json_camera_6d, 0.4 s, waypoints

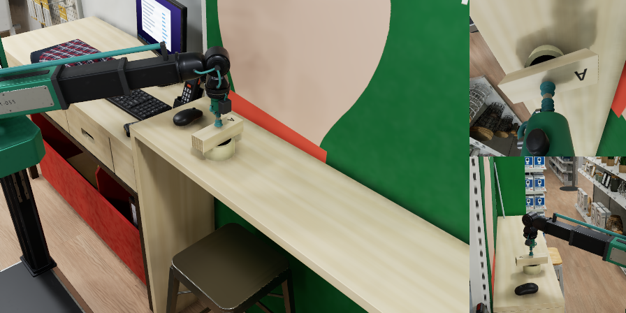R -46 -90 1478, 0 83 56, 76 -37 54, 40. Camera 846, 0 -83 -56
{"arm": {"position": [-0.046, -0.090, 1.478], "rotation": [-0.652, -0.423, 0.628, 0.758, -0.365, 0.541], "gripper": 0.040}}

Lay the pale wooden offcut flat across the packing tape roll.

{"arm": {"position": [-0.058, -0.141, 1.424], "rotation": [-0.653, -0.424, 0.628, 0.758, -0.365, 0.541], "gripper": 0.040}}
